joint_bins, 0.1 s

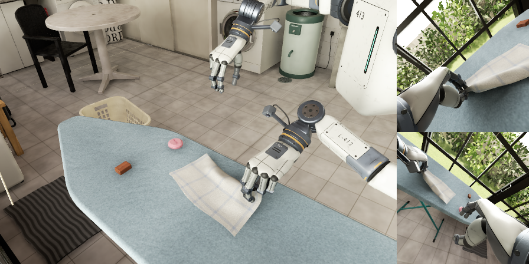R joints 81 70 -84 130 70 -51 25, 400 -129 1040, 6 5 -100, 76 64 8, 51, tips 15 14 124, 24 80 126, 7 80 125, -10 40 66, -22 39 60. L joints 11 39 -51 130 -24 -102 83, 387 200 919, 27 19 -94, -78 -53 -33, 0, tips 16 -42 122, 23 -57 125, 6 -56 124, -10 -43 56, -22 -42 51. Torso joints 642. Camera 516 680 1440, -2 -82 -57, -100 6 -5

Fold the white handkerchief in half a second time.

128 128 128 128 128 128 128 137 128 128 128 128 128 128 128 128 128 128 128 128 128 128 128 128 128 127 128 127 129 128 1 128 128 128 128 128 128 128 128 128 128 128 128 128 128 128 128
